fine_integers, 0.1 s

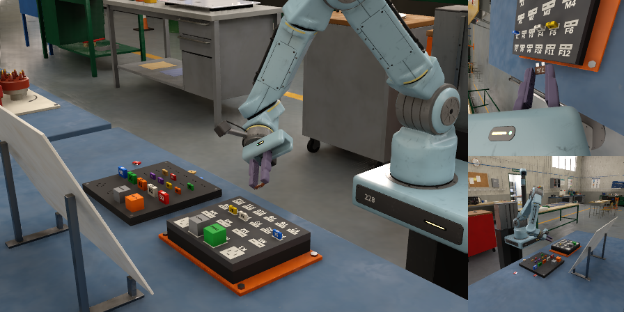R 521 -59 80, 59 61 -52, 35 -78 -52, 18. Base. Camera 1204 792 537, -56 -75 -35, -80 60 -2
52136,-5935,8018,-22805,-1708,-9523,1788,0,0,0

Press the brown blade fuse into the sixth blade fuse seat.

52622,-5781,8487,-22571,1628,-9419,0,0,18,0
